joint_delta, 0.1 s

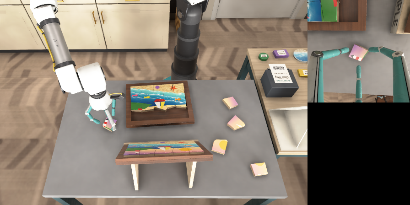R joints 68 107 -104 99 -89 55 -130, 232 -597 858, 0 0 -100, 52 -85 0, 67, tips 0 -40 199, 35 20 199, -35 20 200. Torso joints 444. Base. Camera 767 -687 1734, -48 29 -83, 53 85 -2

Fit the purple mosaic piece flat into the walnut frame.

R499498499497502498502501t500501500i499500500m500500500 B500500500
